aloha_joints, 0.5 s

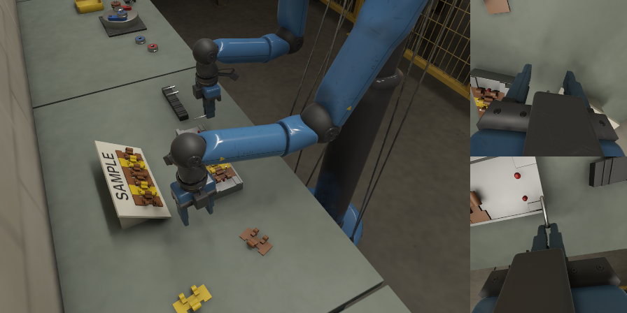R joints -12 -9 114 0 -105 7, 372 -154 73, 0 -1 -100, 9 -100 1, 9. L joints 1 15 86 0 -101 99, 528 222 75, 0 -1 -100, 98 18 0, 58. Torso joints 800. Base. Camera 623 731 797, -25 -65 -71, -93 36 0
[0.018, 0.260, 1.505, 0.008, -1.765, 1.733, 0.61, -0.213, -0.149, 1.982, -0.007, -1.837, 0.117, 0.09, 0.800, 0.000, 0.000, 0.000]

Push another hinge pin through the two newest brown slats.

[0.232, 0.446, 1.220, 0.001, -1.665, 1.557, 0.61, -0.504, -0.113, 1.943, 0.001, -1.833, 0.410, 0.00, 0.800, 0.000, 0.000, 0.000]
